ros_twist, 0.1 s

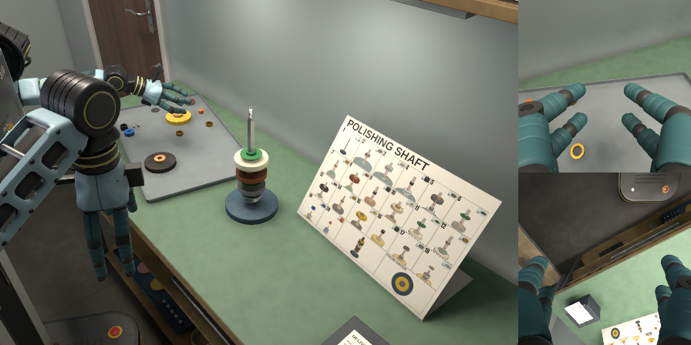R 338 -332 353, 0 0 -100, 0 100 0, 112, tips 19 -66 131, 19 66 131, -19 66 131, -19 -66 131. L 462 457 154, 86 8 -50, 9 -100 0, 38, tips 19 27 131, 19 -27 131, -19 -27 131, -19 27 131. Base. Camera 453 -816 812, 16 78 -60, 98 -20 0

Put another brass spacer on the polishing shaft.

right_twist: {linear: {x: 0.000, y: 0.003, z: 0.000}, angular: {x: 0.00, y: 0.00, z: 0.00}}
right_gripper: {position: 0.112}
right_thumb: {thumb_x: 0.000, thumb_y: 0.000, thumb_z: 0.000}
right_index: {index_x: 0.000, index_y: 0.000, index_z: 0.000}
right_middle: {middle_x: 0.000, middle_y: 0.000, middle_z: 0.000}
right_ring: {ring_x: 0.000, ring_y: 0.000, ring_z: 0.000}
left_twist: {linear: {x: -0.042, y: 0.109, z: -0.167}, angular: {x: -0.04, y: -0.03, z: 0.60}}
left_gripper: {position: 0.038}
left_thumb: {thumb_x: 0.000, thumb_y: 0.000, thumb_z: 0.000}
left_index: {index_x: 0.000, index_y: 0.000, index_z: 0.000}
left_middle: {middle_x: 0.000, middle_y: 0.000, middle_z: 0.000}
left_ring: {ring_x: 0.000, ring_y: 0.000, ring_z: 0.000}
cmd_vel: {linear: {x: 0.000, y: 0.000}, angular: {z: 0.00}}
